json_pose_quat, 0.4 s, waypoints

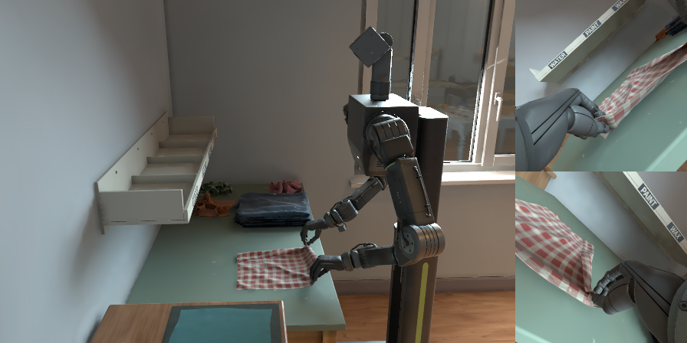R 267 -136 31, 33 -3 -94, 94 -8 33, 0, tips 15 36 102, 18 48 104, 3 47 105, -10 44 102, -24 45 92. L 269 118 33, 54 -9 -84, -83 15 -55, 0, tips 10 -35 105, 18 -42 106, 2 -43 107, -10 -38 102, -23 -40 91. Base. Camera 453 1501 867, 0 -95 -31, -100 0 -2
{"right": {"position": [0.267, -0.136, 0.031], "rotation": [0.124, 0.727, 0.666, 0.111], "gripper": 0.000, "thumb": [0.015, 0.036, 0.102], "index": [0.018, 0.048, 0.104], "middle": [0.003, 0.047, 0.105], "ring": [-0.010, 0.044, 0.102], "little": [-0.024, 0.045, 0.092]}, "left": {"position": [0.269, 0.118, 0.033], "rotation": [0.185, -0.616, 0.734, -0.216], "gripper": 0.000, "thumb": [0.010, -0.035, 0.105], "index": [0.018, -0.042, 0.106], "middle": [0.002, -0.043, 0.107], "ring": [-0.010, -0.038, 0.102], "little": [-0.023, -0.040, 0.091]}, "base": [0.000, 0.000, 0.000]}

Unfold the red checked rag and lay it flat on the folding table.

{"right": {"rotation": [0.124, 0.727, 0.666, 0.110], "thumb": [0.014, 0.042, 0.100], "index": [0.017, 0.044, 0.103], "middle": [0.003, 0.044, 0.104], "little": [-0.023, 0.045, 0.092]}, "left": {"position": [0.269, 0.119, 0.032], "rotation": [0.185, -0.616, 0.735, -0.216], "thumb": [0.014, -0.052, 0.099], "index": [0.017, -0.031, 0.101], "middle": [0.003, -0.037, 0.104], "ring": [-0.010, -0.039, 0.102]}}
